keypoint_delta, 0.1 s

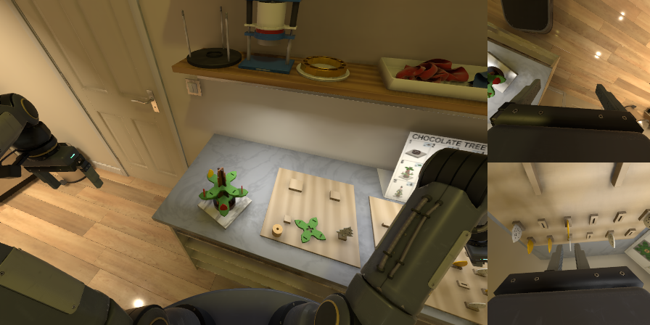R 727 635 205, 54 82 -20, 35 1 94, 22. L -474 423 335, 0 100 0, -100 0 -3, 110. Base. Camera 1586, 0 71 70, 100 0 0

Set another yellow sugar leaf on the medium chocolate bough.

R502510499 L500500500 B500500500
